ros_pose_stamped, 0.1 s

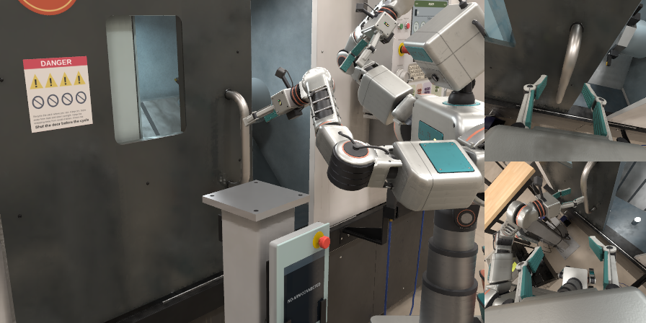R 330 -160 761, 59 31 -75, 25 -95 -19, 107. L 624 -124 600, 64 -61 -47, -69 -73 0, 84. Camera 630 1482 885, 3 -97 -25, -100 -3 -2
right_pose: {position: {x: 0.3295, y: -0.1599, z: 0.7611}, orientation: {x: -0.931, y: -0.089, z: -0.328, w: 0.136}}
right_gripper: {position: 0.1066}
left_pose: {position: {x: 0.6244, y: -0.1245, z: 0.5999}, orientation: {x: 0.796, y: -0.317, z: 0.478, w: 0.192}}
left_gripper: {position: 0.0839}

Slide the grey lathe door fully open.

right_pose: {position: {x: 0.3317, y: -0.1596, z: 0.7592}, orientation: {x: -0.931, y: -0.081, z: -0.329, w: 0.133}}
left_pose: {position: {x: 0.6286, y: -0.1289, z: 0.5969}, orientation: {x: 0.796, y: -0.317, z: 0.479, w: 0.193}}
